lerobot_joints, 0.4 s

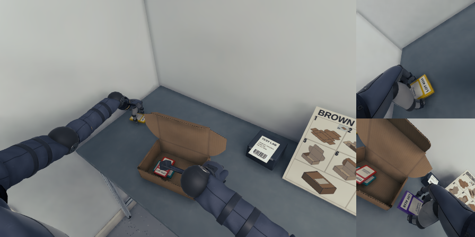R joints 50 45 -70 128 26 -89 75, 459 -141 993, 0 0 -100, 100 -3 0, 29, tips 15 20 125, 17 84 126, 7 45 63, -10 43 56, -22 42 51. L joints 53 17 -17 28 25 -43 -2, 739 360 865, 1 0 -100, -99 -11 -1, 33, tips 16 -13 125, 16 -79 129, 6 -44 71, -10 -40 63, -21 -39 57. Torso joints 806. Base. Camera 114 -277 1655, 61 39 -69, 47 -88 -9
{"right_j1.pos": 49.9, "right_j2.pos": 45.3, "right_j3.pos": -70.4, "right_j4.pos": 128.0, "right_j5.pos": 26.1, "right_j6.pos": -89.1, "right_j7.pos": 75.0, "right_grip.pos": 31, "right_thumb_x.pos": 15.3, "right_thumb_y.pos": 19.9, "right_thumb_z.pos": 124.8, "right_index_x.pos": 16.6, "right_index_y.pos": 83.9, "right_index_z.pos": 125.7, "right_middle_x.pos": 6.6, "right_middle_y.pos": 44.8, "right_middle_z.pos": 62.7, "right_ring_x.pos": -10.4, "right_ring_y.pos": 42.9, "right_ring_z.pos": 55.8, "right_little_x.pos": -21.9, "right_little_y.pos": 42.0, "right_little_z.pos": 50.9, "left_j1.pos": 52.9, "left_j2.pos": 17.1, "left_j3.pos": -16.5, "left_j4.pos": 28.1, "left_j5.pos": 25.0, "left_j6.pos": -42.8, "left_j7.pos": -1.9, "left_grip.pos": 35, "left_thumb_x.pos": 15.6, "left_thumb_y.pos": -13.3, "left_thumb_z.pos": 125.0, "left_index_x.pos": 15.6, "left_index_y.pos": -79.4, "left_index_z.pos": 128.8, "left_middle_x.pos": 6.3, "left_middle_y.pos": -43.7, "left_middle_z.pos": 71.1, "left_ring_x.pos": -9.7, "left_ring_y.pos": -40.4, "left_ring_z.pos": 63.4, "left_little_x.pos": -20.8, "left_little_y.pos": -39.2, "left_little_z.pos": 57.0, "t1.pos": 805.6, "forward.pos": 0.0, "left.pos": 0.0, "turn_left.pos": 0.0}

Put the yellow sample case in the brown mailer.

{"right_j1.pos": 53.9, "right_j2.pos": 37.7, "right_j3.pos": -69.3, "right_j4.pos": 124.1, "right_j5.pos": 28.6, "right_j6.pos": -93.9, "right_j7.pos": 73.8, "right_grip.pos": 16, "right_thumb_x.pos": 21.3, "right_thumb_y.pos": 64.9, "right_thumb_z.pos": 106.8, "right_index_x.pos": 20.7, "right_index_y.pos": 33.5, "right_index_z.pos": 109.0, "right_middle_x.pos": 6.5, "right_middle_y.pos": 44.6, "right_middle_z.pos": 62.5, "right_ring_x.pos": -10.6, "right_ring_y.pos": 43.2, "right_ring_z.pos": 55.5, "right_little_x.pos": -21.6, "right_little_y.pos": 41.9, "right_little_z.pos": 50.9, "left_j1.pos": 53.7, "left_j2.pos": 16.7, "left_j3.pos": -16.5, "left_j4.pos": 25.6, "left_j5.pos": 25.3, "left_j6.pos": -41.8, "left_j7.pos": -2.9, "left_grip.pos": 16, "left_thumb_x.pos": 16.9, "left_thumb_y.pos": -47.7, "left_thumb_z.pos": 119.0, "left_index_x.pos": 17.5, "left_index_y.pos": -54.3, "left_index_z.pos": 121.4, "left_middle_x.pos": 6.4, "left_middle_y.pos": -43.7, "left_middle_z.pos": 66.2, "left_ring_x.pos": -9.6, "left_ring_y.pos": -40.4, "left_ring_z.pos": 58.6, "left_little_x.pos": -20.8, "left_little_y.pos": -39.6, "left_little_z.pos": 54.1, "t1.pos": 805.1, "forward.pos": 0.0, "left.pos": 0.0, "turn_left.pos": 0.0}
